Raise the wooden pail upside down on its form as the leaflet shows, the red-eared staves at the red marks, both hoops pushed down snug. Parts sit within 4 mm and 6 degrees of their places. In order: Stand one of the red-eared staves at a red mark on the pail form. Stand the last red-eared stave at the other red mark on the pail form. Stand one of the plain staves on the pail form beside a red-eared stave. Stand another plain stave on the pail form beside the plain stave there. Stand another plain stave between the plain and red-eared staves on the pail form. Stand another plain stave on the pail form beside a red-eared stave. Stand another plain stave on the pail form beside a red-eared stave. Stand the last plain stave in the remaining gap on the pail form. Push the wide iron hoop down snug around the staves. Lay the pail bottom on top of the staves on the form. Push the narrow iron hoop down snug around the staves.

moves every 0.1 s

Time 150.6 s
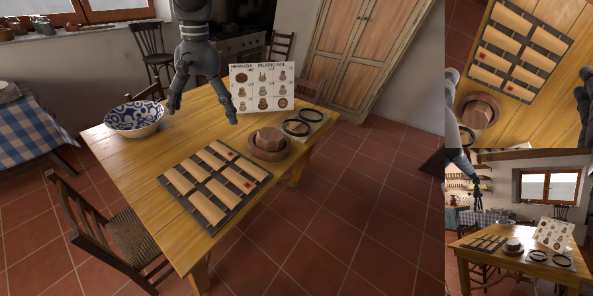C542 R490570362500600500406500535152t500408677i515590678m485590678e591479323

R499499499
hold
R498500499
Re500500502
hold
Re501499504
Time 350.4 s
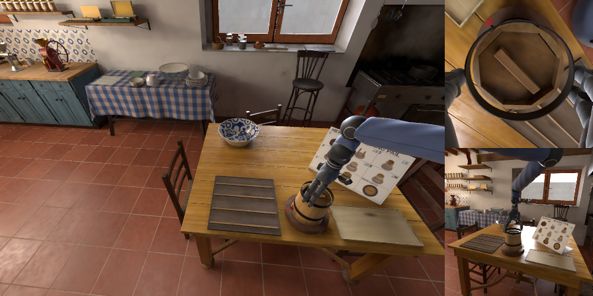C542 R614686375498600499422497437137t500420678i515580679m485579679e672562292

R499504500
R498504500
R498503499
R499503499
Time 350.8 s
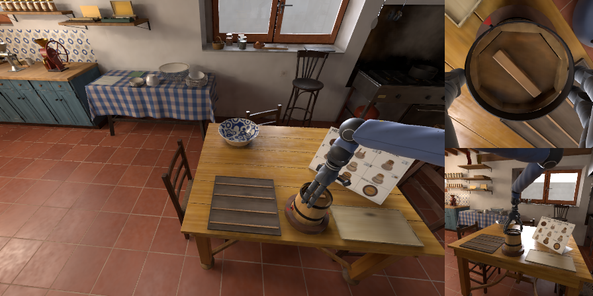C542 R614688375498600499422497437137t500420678i515580679m485579679e672563292

R499504499
R499504499
R499504499
R499504499
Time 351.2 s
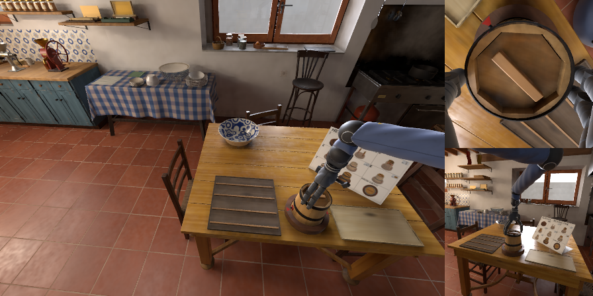C542 R614691375498600499422497437137t500420678i515580679m485579679e672565292

R498504499
R498503500
R499503500
R499503499
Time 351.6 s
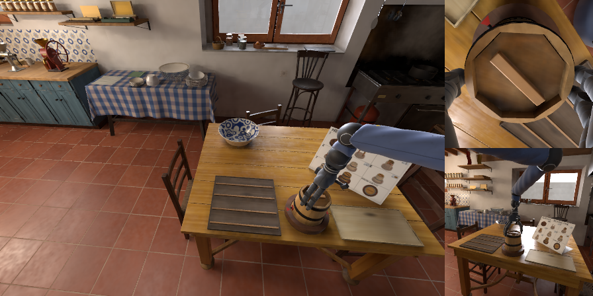C542 R614693375498600499422497437137t500420678i515580679m485579679e671566293

R499502499
R499502499
R498502499
R498502499
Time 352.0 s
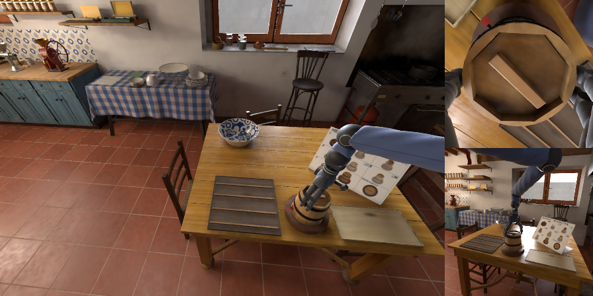C542 R614695375498600499422498437137t500420677i515580679m485579679e671567293

hold
R499498500
R499498499
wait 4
Ri500490502m500491502
R499499499t500507501i500495501m500496501
Rt500499500i500501500m500501500
Rt500498500i500502500m500501500
Rt500497500i500503500m500503500
Rt500497500i500503500m500504500
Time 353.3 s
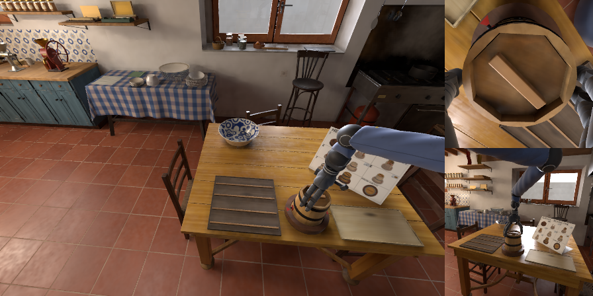C542 R615695375498600499422497437145t500416677i515584679m485583679e671567293

Rt500493500i500505500m500506500
hold
Ri500503500m500503500
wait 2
R499487499
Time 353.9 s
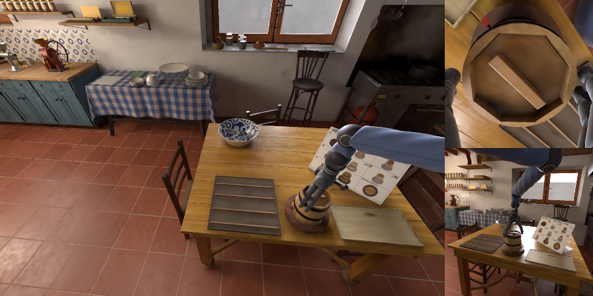C542 R614694375498600499422497437152t500410677i515588679m485588679e671567293

R499470499
R506462491
R516466478m500500499e516472478
R526478467e520470469
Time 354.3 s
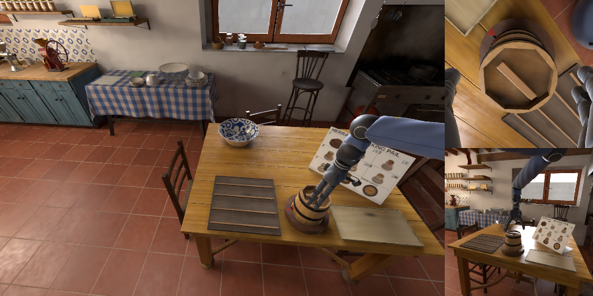C542 R620680369498600500422498437152t500410677i515588679m485588678e676558286

R532490460e523485460
R535498456m500501500e525497453
R535500456e523501452
R532497460e520500454
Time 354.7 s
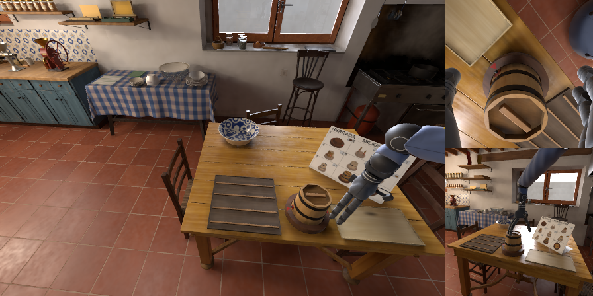C542 R635678350497600499422498437152t500410677i515588679m485589678e686552266

R529498462e517501458
R524499468e513500464
R518499476
R510500485
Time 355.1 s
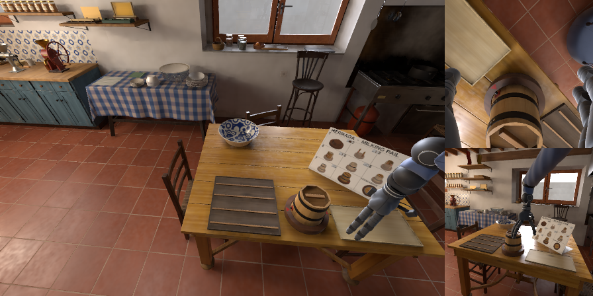C542 R645680338497600499422497437152t500410677i515588679m485589678e692554250

R504498494
hold
hold
hold
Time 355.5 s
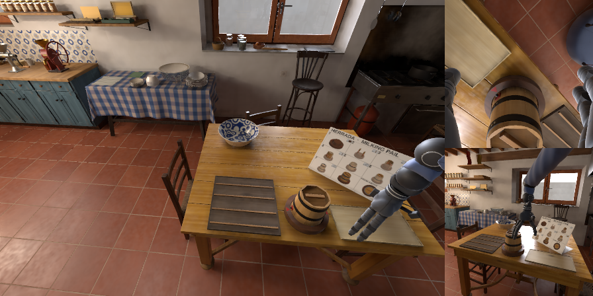C542 R646680337497600499422497437152t500410677i515588679m485589678e693554248

hold
hold
R498499499
hold
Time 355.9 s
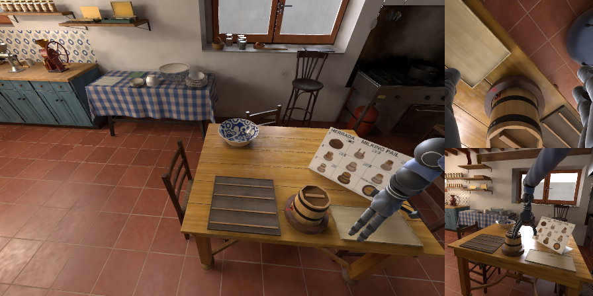C542 R646680337497600499422497437152t500410677i515588679m485589678e693554248

hold
hold
hold
hold
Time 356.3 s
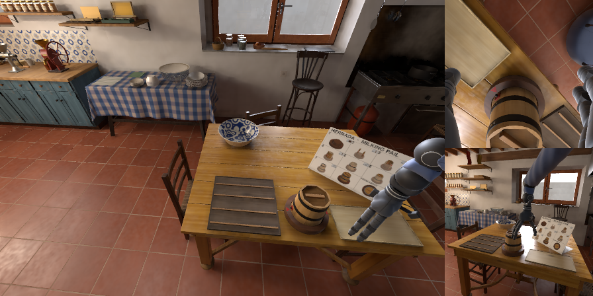C542 R646680337497600499422497437152t500410677i515588679m485589678e693554249

done
